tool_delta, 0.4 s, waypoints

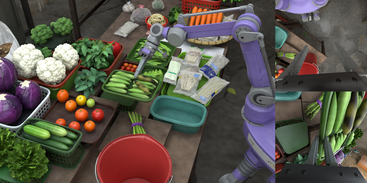R -25 963 1185, -46 71 -53, -26 -68 -69, 14. L 467 677 670, 0 100 0, 41 0 -91, 80. Camera 1179, -1 67 74, 100 2 0

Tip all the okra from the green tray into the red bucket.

R547584524498500501495 L500500500500500500500
